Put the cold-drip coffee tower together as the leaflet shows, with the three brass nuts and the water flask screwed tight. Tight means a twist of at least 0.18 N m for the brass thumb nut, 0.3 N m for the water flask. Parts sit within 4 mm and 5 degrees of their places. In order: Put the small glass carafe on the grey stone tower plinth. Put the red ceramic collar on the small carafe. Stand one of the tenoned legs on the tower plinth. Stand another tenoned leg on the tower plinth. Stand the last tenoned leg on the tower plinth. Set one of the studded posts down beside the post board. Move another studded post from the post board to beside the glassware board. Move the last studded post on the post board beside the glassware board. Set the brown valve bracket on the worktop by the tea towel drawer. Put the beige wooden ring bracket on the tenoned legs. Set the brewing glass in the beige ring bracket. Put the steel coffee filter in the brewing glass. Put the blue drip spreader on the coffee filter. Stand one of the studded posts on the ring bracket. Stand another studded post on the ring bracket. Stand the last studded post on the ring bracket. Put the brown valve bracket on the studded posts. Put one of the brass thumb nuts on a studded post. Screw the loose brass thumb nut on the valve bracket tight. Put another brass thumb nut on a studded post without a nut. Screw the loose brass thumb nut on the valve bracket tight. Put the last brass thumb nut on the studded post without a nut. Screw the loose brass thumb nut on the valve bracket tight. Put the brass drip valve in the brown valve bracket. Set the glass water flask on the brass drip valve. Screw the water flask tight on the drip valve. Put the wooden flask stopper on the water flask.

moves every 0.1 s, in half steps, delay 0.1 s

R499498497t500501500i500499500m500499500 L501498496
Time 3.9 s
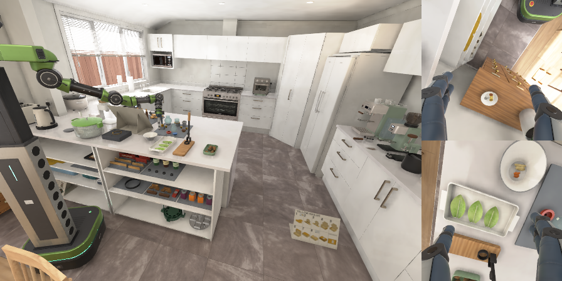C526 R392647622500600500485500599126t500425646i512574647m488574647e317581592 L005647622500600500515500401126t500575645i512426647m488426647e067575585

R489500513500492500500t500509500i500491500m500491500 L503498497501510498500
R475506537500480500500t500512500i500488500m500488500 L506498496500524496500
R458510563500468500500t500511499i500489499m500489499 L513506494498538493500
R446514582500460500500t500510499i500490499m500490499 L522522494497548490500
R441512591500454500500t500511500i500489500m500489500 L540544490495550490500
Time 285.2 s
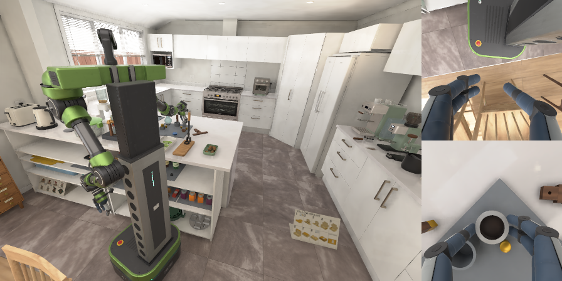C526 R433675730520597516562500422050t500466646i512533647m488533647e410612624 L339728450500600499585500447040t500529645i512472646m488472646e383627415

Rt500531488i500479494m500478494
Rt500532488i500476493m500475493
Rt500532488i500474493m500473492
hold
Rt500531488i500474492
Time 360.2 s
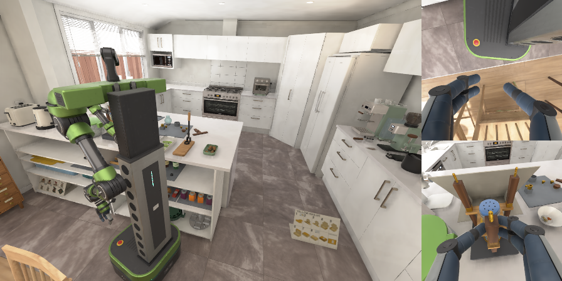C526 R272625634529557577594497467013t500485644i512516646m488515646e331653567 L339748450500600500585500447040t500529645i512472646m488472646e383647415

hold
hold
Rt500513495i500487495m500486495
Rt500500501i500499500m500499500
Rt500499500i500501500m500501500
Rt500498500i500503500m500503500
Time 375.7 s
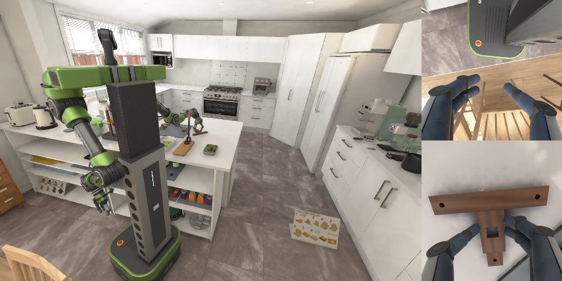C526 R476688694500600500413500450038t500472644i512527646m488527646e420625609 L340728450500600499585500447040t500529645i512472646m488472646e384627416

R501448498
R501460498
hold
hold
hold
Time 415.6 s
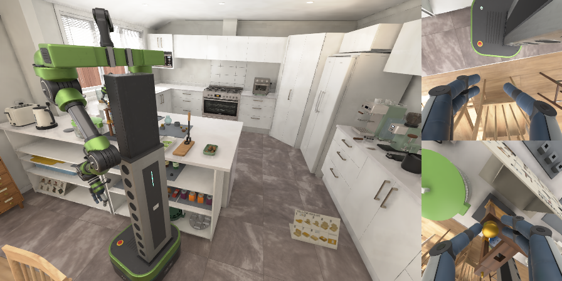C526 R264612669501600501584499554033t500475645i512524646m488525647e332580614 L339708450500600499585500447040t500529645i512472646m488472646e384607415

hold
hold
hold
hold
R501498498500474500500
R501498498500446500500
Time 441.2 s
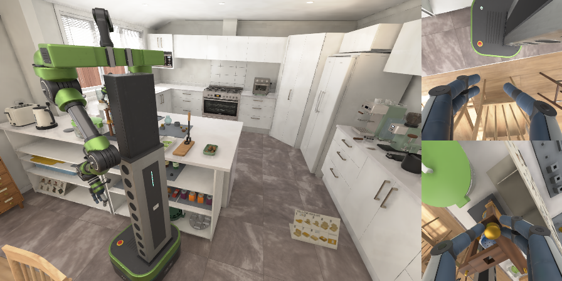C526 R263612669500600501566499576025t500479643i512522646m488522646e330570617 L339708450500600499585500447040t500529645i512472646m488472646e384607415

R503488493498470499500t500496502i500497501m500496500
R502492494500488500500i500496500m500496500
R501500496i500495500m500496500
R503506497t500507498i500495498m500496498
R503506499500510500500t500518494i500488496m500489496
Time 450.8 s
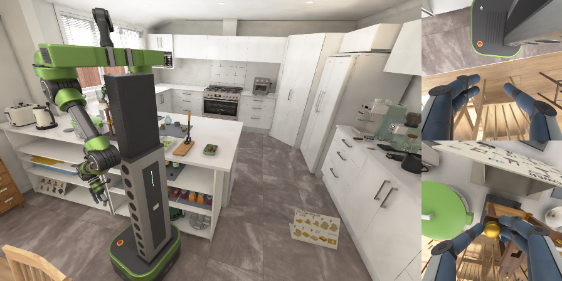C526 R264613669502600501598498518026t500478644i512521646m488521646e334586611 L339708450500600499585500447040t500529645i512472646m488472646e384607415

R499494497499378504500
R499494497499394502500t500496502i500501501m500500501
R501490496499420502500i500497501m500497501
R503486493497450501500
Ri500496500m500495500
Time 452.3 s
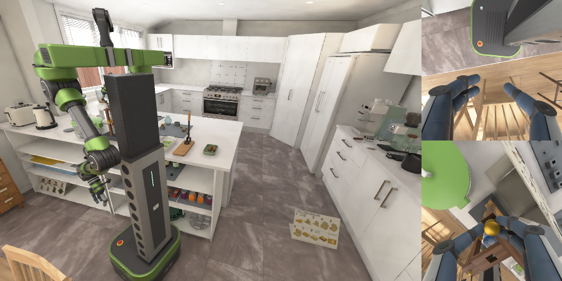C526 R263612669501600501580499560016t500481643i512515646m488514646e332576615 L339708450500600499585500447040t500529645i512472646m488472646e384607415

R500500496499586502500
hold
hold
hold
hold
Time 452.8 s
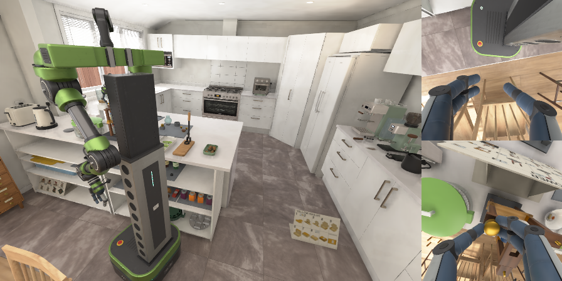C526 R263612668500600500599500512016t500481643i512515646m488514646e334587610 L339708450500600500585500447040t500529645i512472646m488472646e383607415

hold
R503500499500538500500
R503500499500576500500
R503500497500606500500
R501500496501612503500t500520492i500481493m500483493
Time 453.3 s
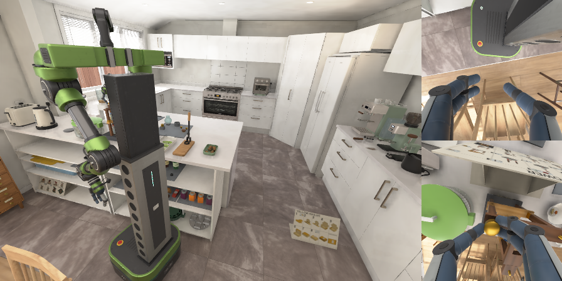C526 R263612668501600500600499497016t500481643i512515646m488514646e334589609 L339708450500600499585500447040t500529645i512472646m488472646e383607415

R501500496501586503500t500507498i500493498m500494498
R501500498501544503500t500499500i500501500m500501500
R503502499502476501500t500498500i500502500m500502500
R502502501501416498500t500498500i500503500m500503500
R502502501501374498500t500498500i500504500m500503500
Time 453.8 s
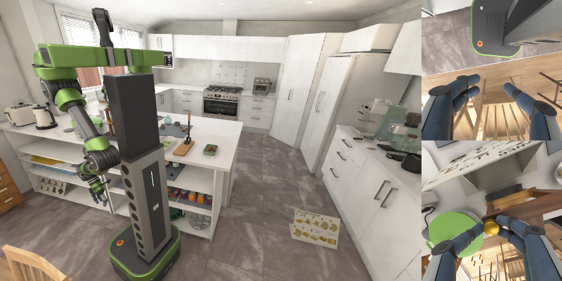C526 R263612668500600500588500452021t500478644i512517646m488516646e334594604 L339708450500600500585500447040t500529645i512472646m488472646e383607415

R502498501500354500500i500503500m500503500
R501496498499348504500t500499499
R501494498499348504500
R500494496499362504500
R499494497499378504500
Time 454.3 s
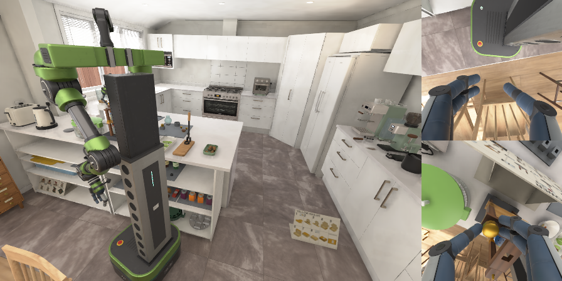C526 R264613668502600501592498540027t500476644i512520646m488519646e333582613 L339708450500600499585500447040t500529645i512472646m488472646e384607415

R500494496497394501500t500499502i500498500m500498500
R501490496497424501500t500507502i500496500m500497500
R502484494499454502500t500508502m500497501
R504488495t500506501i500496501m500497501
R503494497500492500500t500503499i500498500m500497499
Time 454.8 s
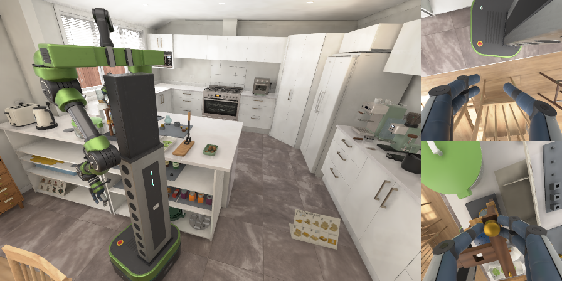C526 R263612669500600500547500588021t500480646i512518646m488518646e328560618 L339708450500600499585500447040t500529645i512472646m488472646e384607415

R503500497t500514493i500489495m500487494
R503504497500502500500t500524487i500481491m500480491
R503504497500526500500t500525487i500481492m500480491
R503502497500552500500t500527486i500480491m500478490
R501500496500578500500i500479491m500477490
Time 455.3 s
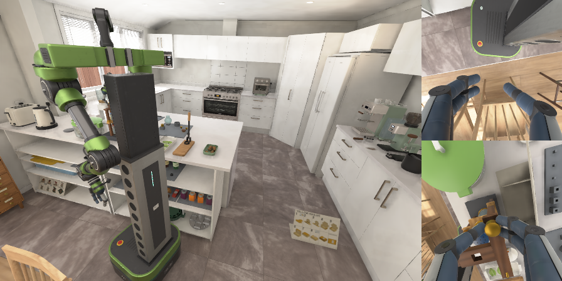C526 R263612669500600500546500589016t500482644i512515646m488516646e328560619 L339708450500600499585500447040t500529645i512472646m488472646e384607415

R502498494500598500500m500477489
R502498494499612502500
R502498494499620502500
R502498494499624502500
R502498494501624503500
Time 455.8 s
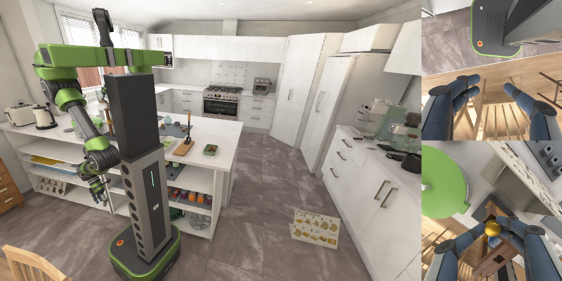C526 R264612669501600500590499544016t500482644i512515645m488516646e333581613 L339708450500600499585500447040t500529645i512472646m488472646e384607415

R502500494501624503500
R500500496501624503500
R500498496501614503500
R499498497502582501500
hold
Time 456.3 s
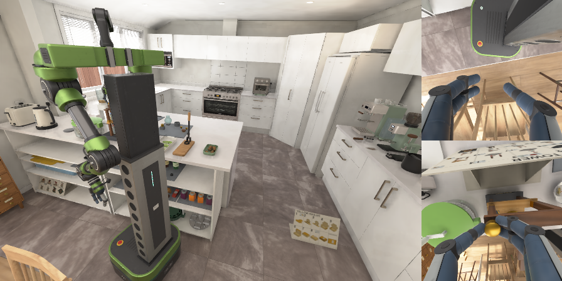C526 R264612668500600499593500464016t500482644i512515645m488516646e334593606 L339708450500600499585500447040t500529645i512472646m488472646e384607415

hold
hold
hold
hold
hold
hold
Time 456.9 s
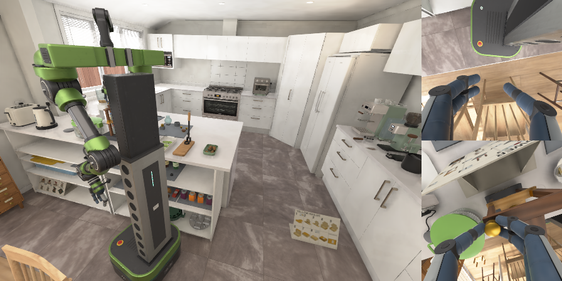C526 R263612668500600500585500447016t500482644i512515645m488516646e333594604 L339708450500600499585500447040t500529645i512472646m488472646e383607415

R501500498
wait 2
Rt500524488i500481492m500479491
R503498499499492502500t500511496i500491497m500490497
R503498497500454500500t500499500i500501500m500500501
R503498497500410500500t500499500i500502500m500502500
R503500499500372500500t500498500i500503500m500503500
R503498499499354502500t500498500i500504500m500504500
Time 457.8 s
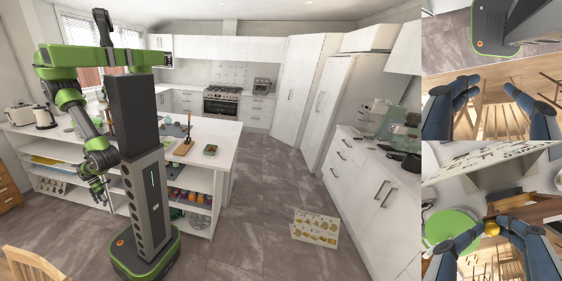C526 R263612668501600500593499463020t500479645i512517646m488517646e334592605 L339708450500600499585500447040t500529645i512472646m488472646e383607415

R500496500499348504500t500498500m500504500
R501494498499350504500t500498499
R499494497499364504500
R501494498499382504500
R501496498499398502500t500498501i500501501
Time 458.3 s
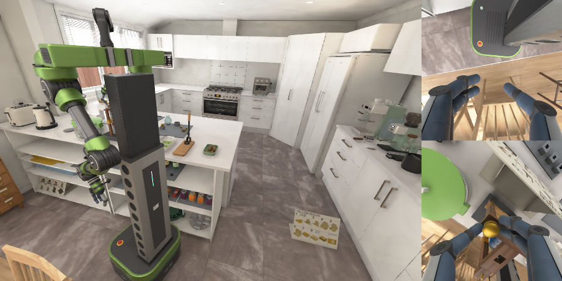C526 R263613669501600501583499556028t500476644i512520646m488521646e332578614 L339708450500600499585500447040t500529645i512472646m488472646e384607415

R501492496499422502500t500506502i500497501m500496501
R502486494498450499500t500509501
Rt500506500i500495500m500495500
R502492494t500499500i500498500m500497500
R502500494t500512495i500490496m500490496
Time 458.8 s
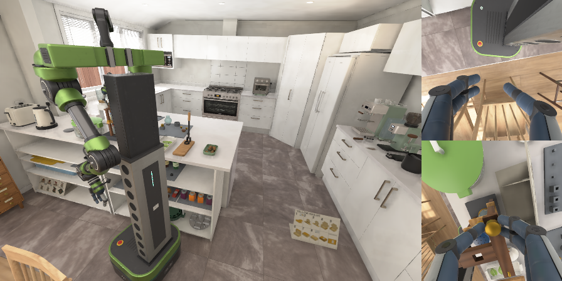C526 R263612669500600500545500589021t500481646i512518647m488519647e328557619 L339708450500600499585500447040t500529645i512472646m488472646e384607415

R504502495t500524489i500483493m500482493
R503504497502516501500t500530484i500479490m500478490
R503502497502542501500m500478490
R503500497499568502500t500528485i500478490m500477489
R504500495499588502500m500476489
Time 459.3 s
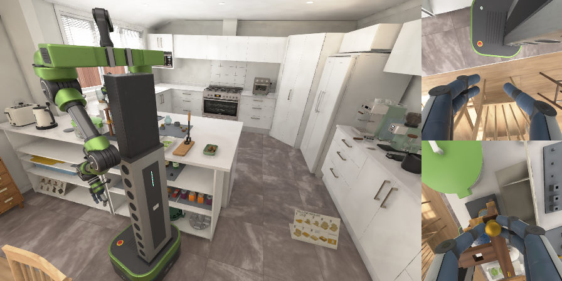C526 R263612669500600501550499586016t500483644i512516646m488517646e328561618 L339708450500600499585500447040t500529645i512472646m488472646e384607415

R504500495499592502500
R504500495499572502500
hold
hold
hold
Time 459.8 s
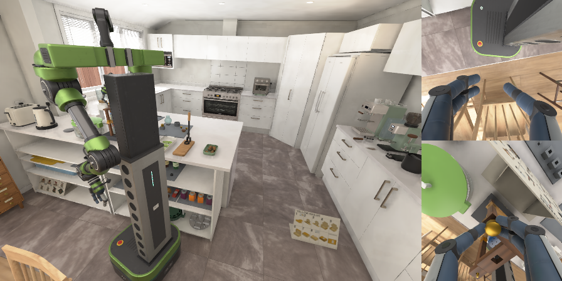C526 R263612669500600501585500552016t500483644i512515646m488517646e332579614 L339708450500600499585500447040t500529645i512472646m488472646e384607415

hold
hold
R503500497500532500500
R503500497500560500500
R504500495499586502500
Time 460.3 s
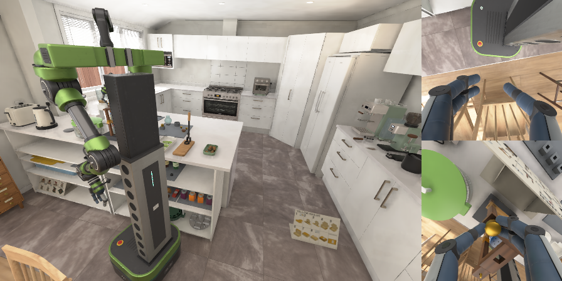C526 R263612669500600501589500545016t500483644i512515646m488517646e333580614 L339708450500600499585500447040t500529645i512472646m488472646e384607415

R504500495499590502500
R502500494499570502500
hold
hold
R503500497500510500500
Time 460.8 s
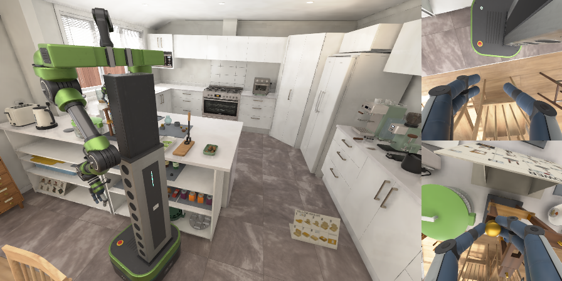C526 R263612669500600500600500503016t500483644i512514645m488517646e334588609 L339708450500600499585500447040t500529645i512472646m488472646e384607415

hold
hold
R504502495500532500500
R504502495500562500500
R504502495500586500500i500481492m500475489
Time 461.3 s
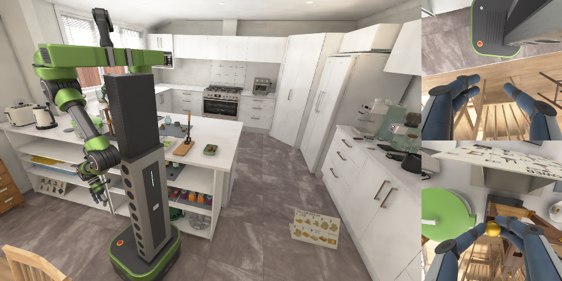C526 R263612669500600500600500495015t500483644i512513645m488518646e334589609 L339708450500600499585500447040t500529645i512472646m488472646e384607415

R501502496499592502500
R500502496499570502500i500486494m500473488
Ri500490495m500472487
R500500494502520501500t500527486i500493497m500471487
Ri500501501m500469486
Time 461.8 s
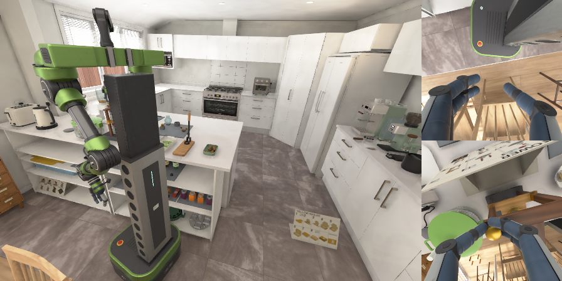C526 R263612669500600500588500452009t500485643i512502641m488520646e334593605 L339708450500600499585500447040t500529645i512472646m488472646e383607415

hold
Rt500524488i500503501m500469486
R498502493500500500500t500523489m500470487
R498502493500490500500t500522489i500503502
R498502493500480500500t500517492i500502501m500477491
R500502494500480500500t500506498i500500501m500492498
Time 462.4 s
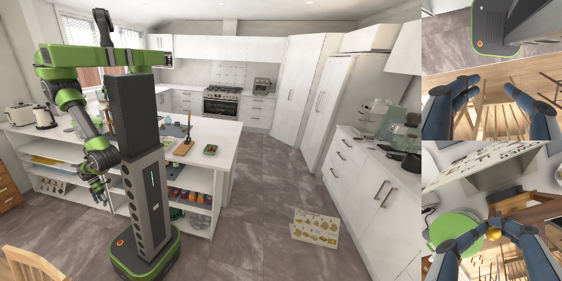C526 R263612669500600500587500451010t500485643i512504642m488520646e333593605 L339708450500600499585500447040t500529645i512472646m488472646e384607415

Rt500499500i500500499m500501500
Rt500498500i500501499m500502500
Rt500498500i500503500m500503500
Rt500497500i500505501m500504500
Rt500486501i500524504m500511500
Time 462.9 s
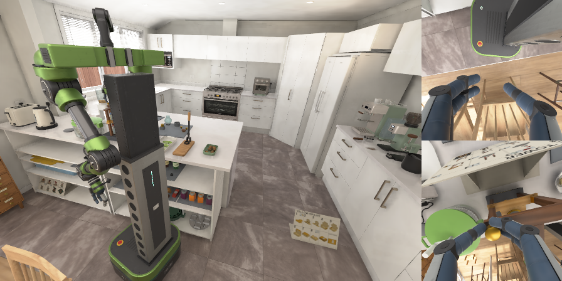C526 R263612669500600500591500459015t500482644i512505642m488522647e334593605 L339708450500600499585500447040t500529645i512472646m488472646e384607415

Rt500480501i500530504m500511500
Rt500486501i500528503m500507500
Rt500495500i500512501
R503494499t500499500i500504500m500503500
R504468500
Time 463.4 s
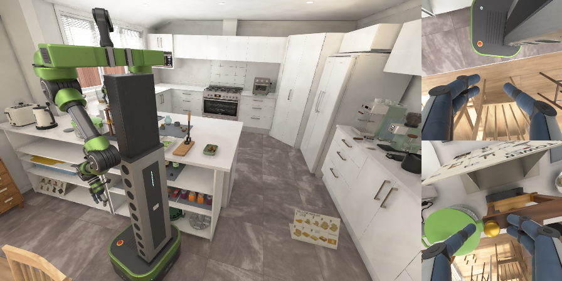C526 R263612668500600500591500459053t500464645i512536646m488533647e334593605 L339708450500600499585500447040t500529645i512472646m488472646e384607415

R511438504502496501500
R541428516504494500500
R577436533507490498500
R609462545508492497500
R629484555
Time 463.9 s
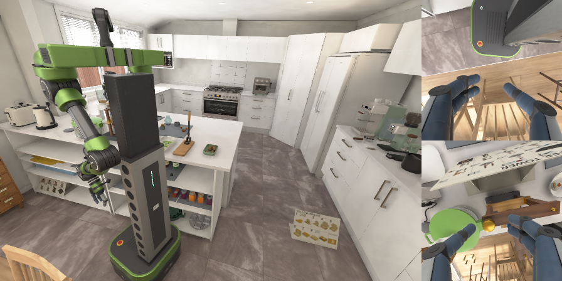C526 R268603671500600502592501461055t500464645i512536646m488535647e334591608 L339708450500600500585500447040t500529645i512472646m488472646e383607415

R635502555505498498500
R637514556
R637524552503500497500
R635530551503502497500
R634534547503504497500
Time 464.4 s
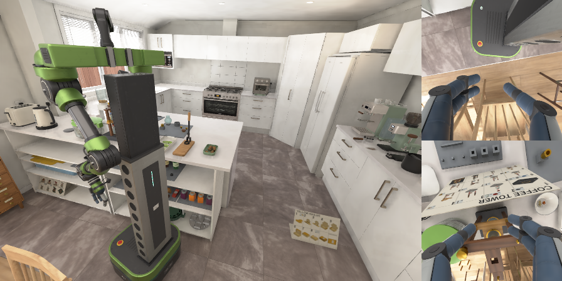C526 R293603682501600506593501463055t500464645i512536646m488535647e347597612 L339708450500600499585500447040t500529645i512472646m488472646e384607415

R634538547503504497500
R633540544503504497500
R633544544503504497500
R631546543503506499500
R630550541503506499500
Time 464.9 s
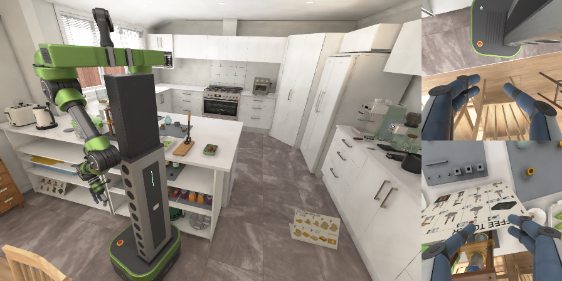C526 R319611691503600508592500461055t500464645i512536646m488535647e361603614 L339708450500600499585500447040t500529645i512472646m488472646e383607415

R631550539504506500500
R634552536505506498500
R634554536505508498500
R633558533
R632558531503508497500
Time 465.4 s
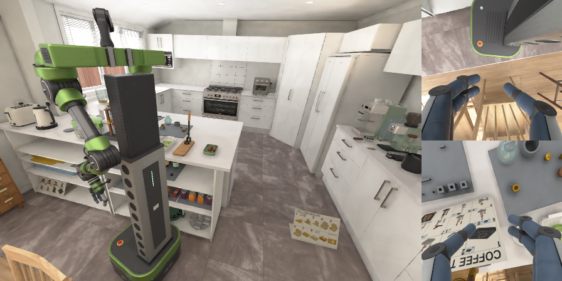C526 R345621699504599510590500457055t500464645i512536646m488535647e374608613 L339708450500600499585500447040t500529645i512472646m488472646e383607415

R630560530503508497500
R631562528505508498500
R630564530
R629568527505506498500
R630570525505508498500
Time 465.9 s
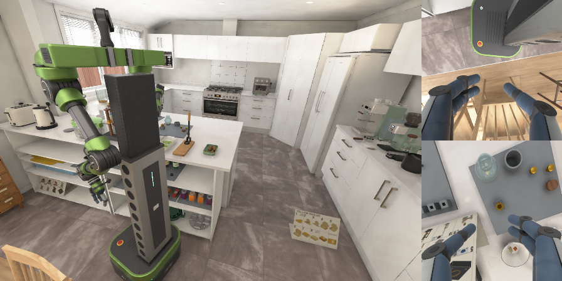C526 R370634706506599512588500453055t500464645i512536646m488535647e386611611 L339708450500600499585500447040t500529645i512472646m488472646e384607415

R629572523505508498500
R627570522505508498500
R624570523505508498500
R622572524506508496500
R622576524506508496500
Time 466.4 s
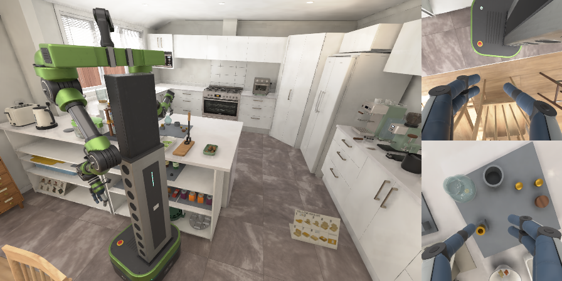C526 R395648711507599514586501449055t500464645i512536646m488535647e396611610 L339708450500600499585500447040t500529645i512472646m488472646e384607415

R620578522508508497500
R615580520509508495500
R606580516509508495500
R582572511509508493500
R557558508
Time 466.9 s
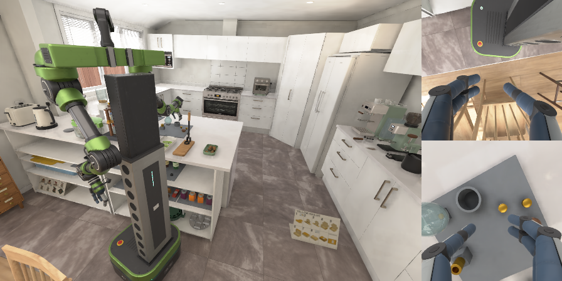C526 R418664716511598517583501444055t500464645i512536646m488535647e405608612 L340708450500600499585500447040t500529645i512472646m488472646e384607416

R534542501507504494500
R518528498504504495500
R510516497
R505508498
hold
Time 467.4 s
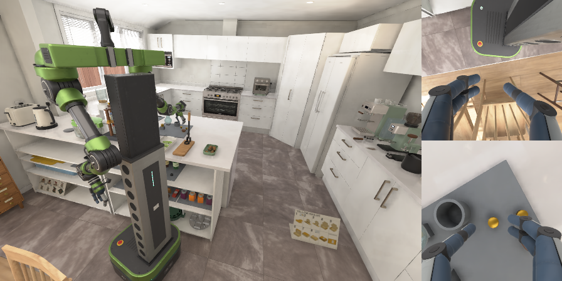C526 R426672717514597521581500441055t500464645i512536646m488535647e408607613 L340708450500600499585500447040t500529645i512472646m488472646e384607416

hold
R501498498
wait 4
R496496499
hold
hold
hold
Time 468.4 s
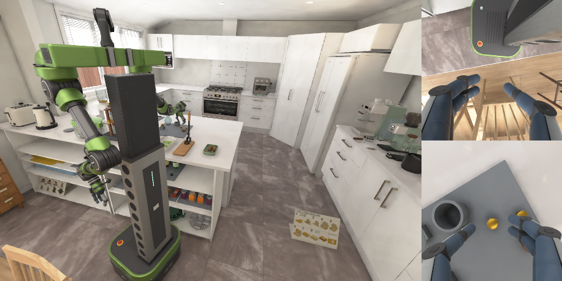C526 R427673717515597521581500441055t500464645i512536646m488535647e408607613 L340708450500600499585500447040t500529645i512472646m488472646e384607416

hold
R497516492503500499500
R494534489
R494552489
R495556491
R497552497
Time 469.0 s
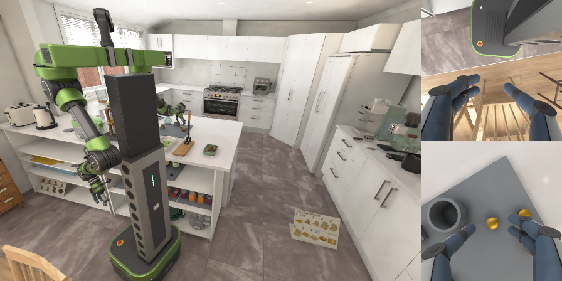C526 R426677716515596521581500441055t500464645i512536646m488535647e407608612 L340708450500600499585500447040t500529645i512472646m488472646e384607416

R499542497
R499528497
hold
hold
Rt500504500i500496500m500496500
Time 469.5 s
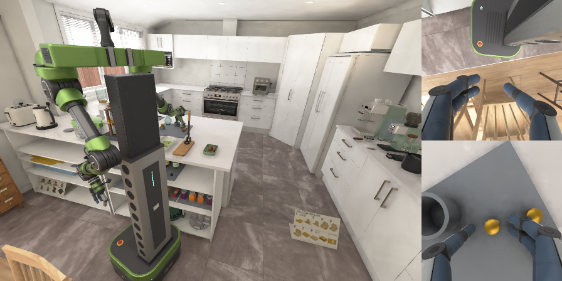C526 R426685716515596522581500441055t500464645i512536646m488535647e408606614 L340708450500600499585500447040t500529645i512472646m488472646e384607416

Rt500505500i500495500m500495500
Rm500495500
Rt500505500i500496500m500495500
Rt500504500i500496500m500495500
Rt500504500i500496500m500495500
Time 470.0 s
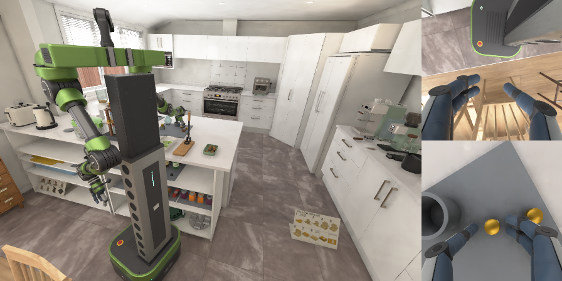C526 R426685716515596522581500441045t500469645i512531646m488530647e408606614 L340708450500600499585500447040t500529645i512472646m488472646e384607416

Rt500504500i500496500m500495500
Rt500504500i500496500m500495500
Rt500504500i500496500m500495500
Rt500504500i500496500m500495500
Rt500504500i500496500m500495500
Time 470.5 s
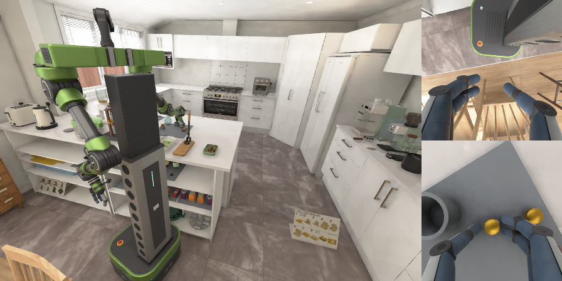C526 R426685716515596522581500441032t500475645i512525646m488523647e408606614 L340708450500600499585500447040t500529645i512472646m488472646e384607416

Rt500504500i500496500m500495500
Rt500504500i500496500m500495500
Rt500504500i500496500m500495500
Rt500499500i500496500m500500499
Ri500496500m500500499
